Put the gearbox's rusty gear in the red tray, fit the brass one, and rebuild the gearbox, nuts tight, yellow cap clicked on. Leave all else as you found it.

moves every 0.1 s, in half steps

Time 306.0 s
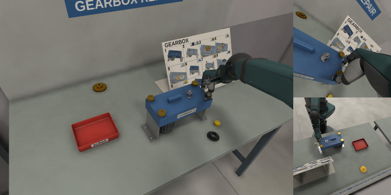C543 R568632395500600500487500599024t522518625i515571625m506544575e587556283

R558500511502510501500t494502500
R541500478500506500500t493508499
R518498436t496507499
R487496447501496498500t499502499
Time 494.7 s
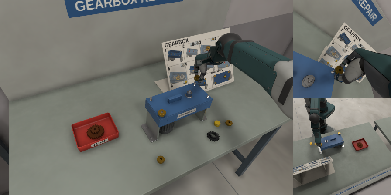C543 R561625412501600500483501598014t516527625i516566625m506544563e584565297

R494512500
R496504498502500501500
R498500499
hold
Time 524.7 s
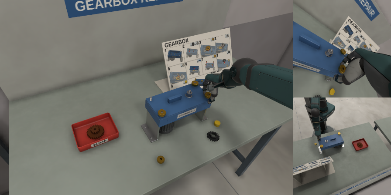C543 R570632389500600500487500599023t516523624i516579626m507544574e588554276

R559500514500512500500t499499500i498494500
R527498550500506500500i499490499
R489502563498500499500i500496500
R466504525498494499500i501500500
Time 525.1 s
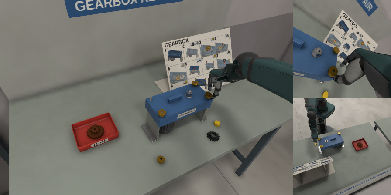C543 R573632397500600499490501599022t513521625i515570625m507544574e589557283

R454498490502490501500
R443498492502490501500t505502500i500501500
R451500488500492500500t509505500
R477500451500494500500t509511500
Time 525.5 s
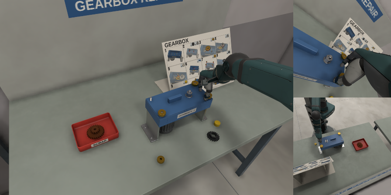C543 R564632394500600499483501599023t515520625i515571625m507544574e587556283

R511498437502500501500t504507499
R535496473502506501500t500501500
R548502509498510499500t498499500
R559504509498512499500
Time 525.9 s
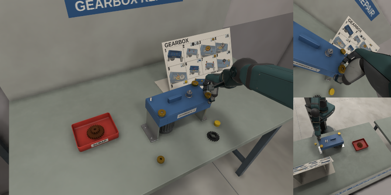C543 R570632389500600500487500599023t516523624i516578626m507544574e588554276

R556502512500512500500i498493499
R525500549500506500500i499490499
R491502563498500499500i500497500
R468504526498494499500
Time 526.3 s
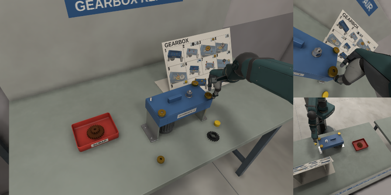C543 R574632397500600499490501600020t515522624i515570625m507544574e589557283

R453496489502490501500
R443498492502490501500i500501500
R448500505500492500500t509506500
R471500507t509512500
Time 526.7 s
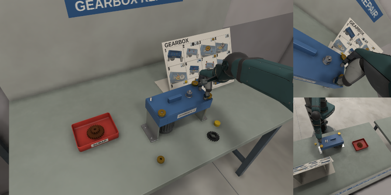C543 R564632396500600500484500599026t514516625i515571626m507544574e586557284

Rt505510499
Rt500502500
Rt498499500
Rt497497500
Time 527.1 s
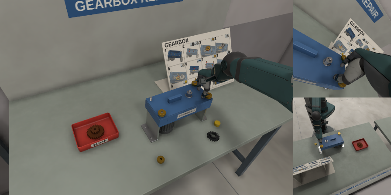C543 R563632396500600500483500599019t516524624i515571626m507544574e586557284

R500500494
R505500463t499499500
R513500432
R528498453502504501500
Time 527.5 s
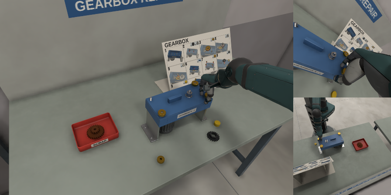C543 R564632389500600500483500599021t515522624i515572626m507544574e587554277

R542500498500508500500
R553502513498510499500
R565500505498512499500i498496499
R544500529i499491499
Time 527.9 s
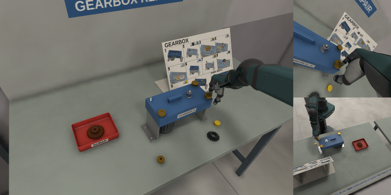C543 R574632389500600500490500599023t515522624i515577626m507544574e589554276

R507500566i500492499
R479504550498496499500i500499500
R460500503500492500500
R447496487502490501500t502501500
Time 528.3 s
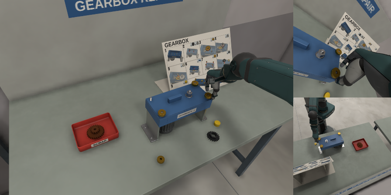C543 R570632395500600499487501599024t508518624i515571625m507544574e588557283

R443498496502490501500t507502500
R464498472502494501500t510508500
R494498437t507511499
R524496452500504500500t501503500
